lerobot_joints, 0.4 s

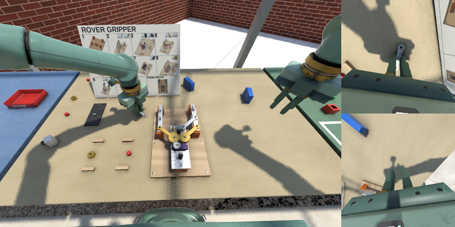R joints 131 72 -108 120 -116 115 -122, 423 -340 151, 0 0 -100, -76 -65 0, 19. L joints 119 23 -126 93 126 -71 134, 533 130 15, 0 -1 -100, 80 -59 1, 11. Torso joints 245. Base. Camera 182 -2 432, 62 -1 -78, -2 -100 0
{"right_j1.pos": 130.7, "right_j2.pos": 72.1, "right_j3.pos": -107.9, "right_j4.pos": 119.9, "right_j5.pos": -116.0, "right_j6.pos": 115.1, "right_j7.pos": -121.8, "right_grip.pos": 17, "left_j1.pos": 119.4, "left_j2.pos": 22.9, "left_j3.pos": -126.1, "left_j4.pos": 93.1, "left_j5.pos": 126.2, "left_j6.pos": -71.3, "left_j7.pos": 134.2, "left_grip.pos": 10, "t1.pos": 244.7, "forward.pos": 0.0, "left.pos": 0.0, "turn_left.pos": 0.0}

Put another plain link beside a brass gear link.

{"right_j1.pos": 130.7, "right_j2.pos": 72.1, "right_j3.pos": -108.0, "right_j4.pos": 119.9, "right_j5.pos": -116.0, "right_j6.pos": 115.1, "right_j7.pos": -121.8, "right_grip.pos": 17, "left_j1.pos": 121.6, "left_j2.pos": 23.3, "left_j3.pos": -125.4, "left_j4.pos": 93.6, "left_j5.pos": 128.8, "left_j6.pos": -73.5, "left_j7.pos": 134.3, "left_grip.pos": 0, "t1.pos": 244.7, "forward.pos": 0.0, "left.pos": 0.1, "turn_left.pos": 0.0}
